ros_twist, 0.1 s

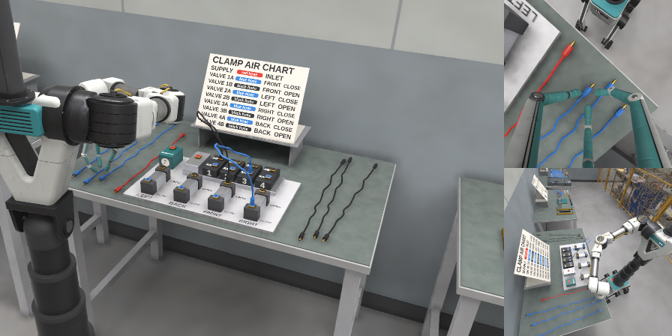R 546 118 894, -1 0 -100, -1 100 0, 31, tips 0 -22 199, 18 11 199, -19 11 199. Base. Camera -934 -678 1803, 86 14 -48, 18 -98 5

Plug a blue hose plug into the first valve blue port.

twist: {linear: {x: 0.003, y: 0.000, z: -0.004}, angular: {x: 0.00, y: 0.00, z: 0.00}}
gripper: {position: 0.031}
thumb: {thumb_x: 0.000, thumb_y: 0.000, thumb_z: 0.000}
index: {index_x: 0.000, index_y: 0.000, index_z: 0.000}
middle: {middle_x: 0.000, middle_y: 0.000, middle_z: 0.000}
cmd_vel: {linear: {x: 0.000, y: 0.000}, angular: {z: 0.00}}
